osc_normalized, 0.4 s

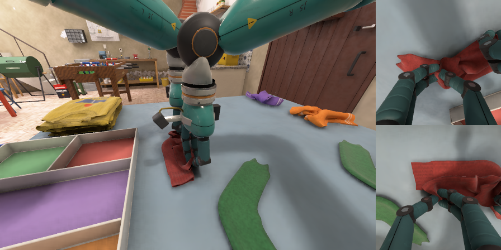R 424 -99 19, 4 0 -100, 99 11 4, 0, tips 0 -7 144, 12 6 145, -12 7 145. L 542 -96 32, 4 -3 -100, -82 57 -5, 0, tips 0 8 144, 12 -6 145, -12 -7 145. Base. Head -14 29. Camera 196 -23 242, 85 -22 -48, -25 -97 0

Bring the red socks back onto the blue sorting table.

[-0.040, 0.012, 0.072, 0.000, 0.000, 0.000, 1.00, 0.000, 0.006, -0.004, 0.000, 0.000, 0.000, 0.000, 0.000, 0.000, 0.000, 0.000, 0.000, 0.000, 0.000, 0.000, 1.00, 0.000, 0.000, 0.000, 0.000, 0.000, 0.000, 0.000, 0.000, 0.000, 0.000, 0.000, 0.000, 0.000, 0.000]
